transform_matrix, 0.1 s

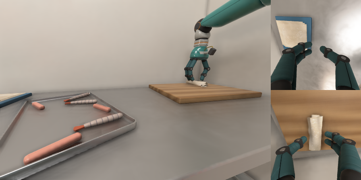R 603 -490 908, 0 2 -100, 10 99 2, 48, tips 0 -34 145, 12 32 147, -12 32 147. L 495 318 934, 24 -1 -97, -97 1 -24, 21, tips 0 20 145, 12 -18 146, -12 -18 146. Base. Head -18 12. Camera 184 -29 958, 93 -30 -21, -31 -95 0
right matrix: -0.995 0.099 -0.001 0.603 0.099 0.995 0.016 -0.490 0.002 0.016 -1.000 0.908; gripper: 0.048; thumb: 0.000 -0.034 0.145; index: 0.012 0.032 0.147; middle: -0.012 0.032 0.147
left matrix: -0.009 -0.971 0.240 0.495 -1.000 0.008 -0.008 0.318 0.006 -0.240 -0.971 0.934; gripper: 0.021; thumb: 0.000 0.020 0.145; index: 0.012 -0.018 0.146; middle: -0.012 -0.018 0.146
base: 0.000 0.000 0.000
head: -0.313 0.209

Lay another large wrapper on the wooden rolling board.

right matrix: -0.995 0.099 0.004 0.598 0.099 0.995 0.002 -0.489 -0.004 0.003 -1.000 0.927; thumb: 0.000 -0.033 0.145; index: 0.012 0.031 0.146
left middle: -0.012 -0.019 0.146
